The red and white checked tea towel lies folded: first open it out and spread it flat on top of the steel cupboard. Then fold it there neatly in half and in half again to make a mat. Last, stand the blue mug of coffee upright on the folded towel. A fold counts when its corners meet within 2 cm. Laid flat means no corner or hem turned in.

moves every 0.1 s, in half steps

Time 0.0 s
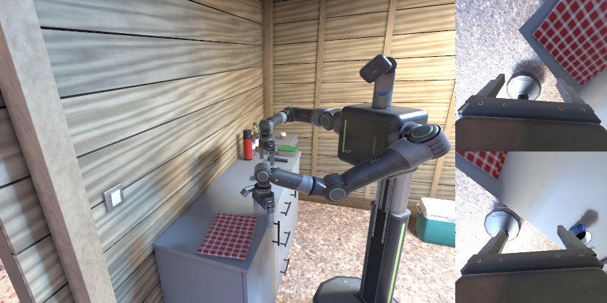C519 R549641599500600500463500593110e598583653 L529660484500600500463500593110e601622477

R504498499 L504498499
R504502499 L504502499
R504514502e499524499 L504516499e496512498
R504530502e499538499 L504532499e496530498
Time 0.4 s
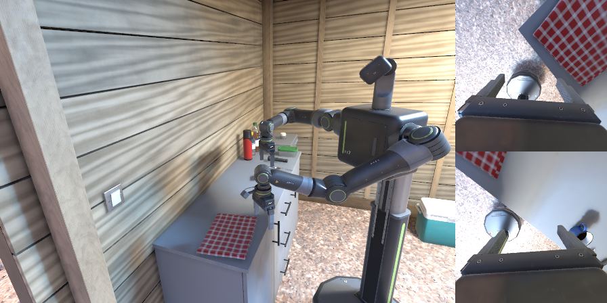C519 R549644599500600500463500593110e598585653 L530663484501600500463500593110e601624477

R503542500e499558499 L503544500e496538498
R503550500e500572497 L501550499e497538497
R503546500e500562497 L503544497e497536497
R504538499e499550499 L504538499e496536498
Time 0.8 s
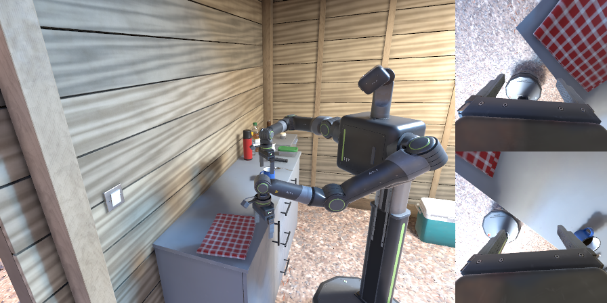C519 R549655599500600500463500593110e598597653 L529674484500600500463500593110e601634477

R506536500e499548499 L504538499e496536498
R504538499e499552499 L504540499e496536498
R504536499e499546499 L504536499e496536498
R503524500e497528500 L504524499e493530498
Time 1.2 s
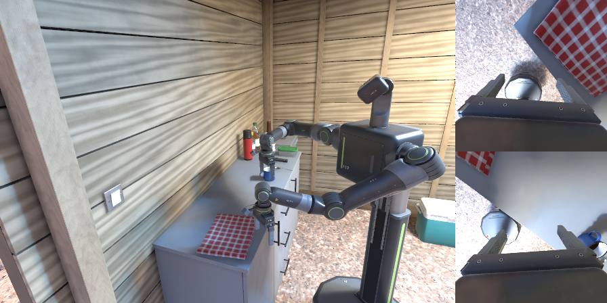C519 R549663599500600500463500593110e598606653 L530682484501600500463500593110e601643477

R503508500
hold
hold
L504502499
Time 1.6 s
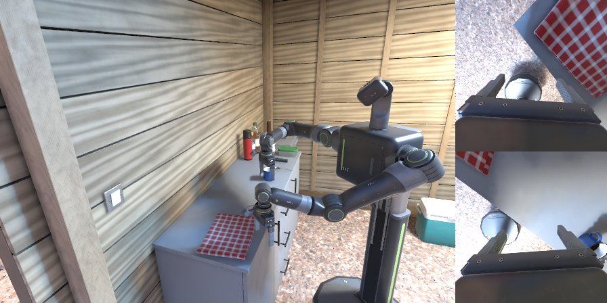C519 R549664599500600500463500593110e598606653 L530683484500600500463500593110e601645477

hold
R505500506501502501500 L504498496503500503500
R511504536508508503500 L515494487514500512500
R518506565517516504500 L528490475526500520500
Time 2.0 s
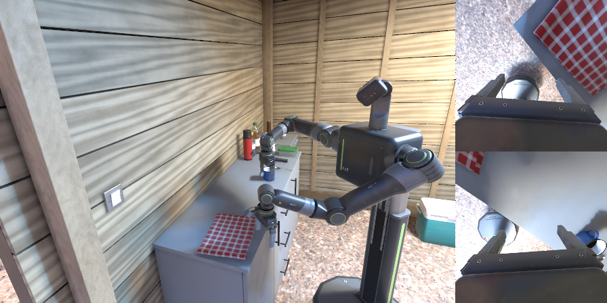C519 R550665604499600504467496594110e599599654 L531682482494600507463491592110e603649476

R520506570527530506500 L537488466530500524500
R519506569533542510500 L539488462531500526500
R515506567532550514500 L537488461530500527500
R515506564530552519500 L542486460528500528500
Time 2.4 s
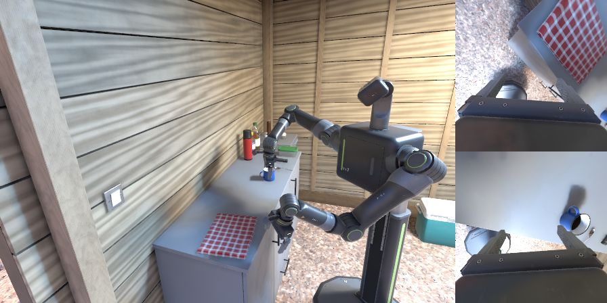C519 R553667619496596528501472596110e599583653 L539679473474592529468463587110e615663469

R517506560529552520500 L552482450525498528500
R518504559526552523500 L561478442521498529500
R517502558524552524500 L567476437514498525500
R516502556523550525500 L569476433506498519500
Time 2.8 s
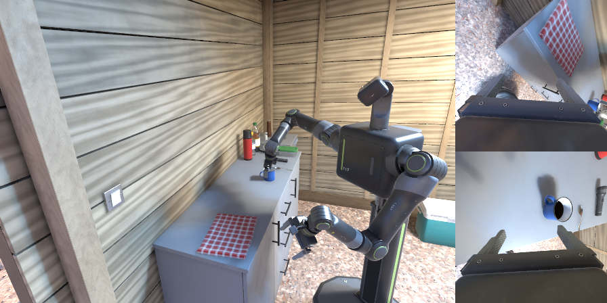C519 R556669632496588548543459580110e602590655 L553674461456580540476446581110e631675455

R514506555520550528500 L567478431501496513500
R516506556518552529500 L567478431497496508500
R516506556517552531500 L563478438494498503500
R516504556517552531500 L555480445492498500500
